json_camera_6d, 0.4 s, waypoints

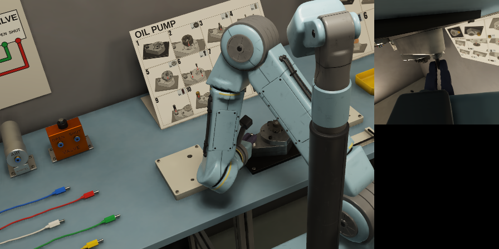R 168 37 1387, 51 -39 77, -86 -22 45, 6. Camera 972, -12 -78 -61
{"arm": {"position": [0.168, 0.037, 1.387], "rotation": [0.004, 0.895, 0.446, -0.863, -0.222, 0.454], "gripper": 0.006}}

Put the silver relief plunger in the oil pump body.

{"arm": {"position": [0.169, 0.042, 1.391], "rotation": [0.005, 0.896, 0.445, -0.861, -0.223, 0.458], "gripper": 0.000}}
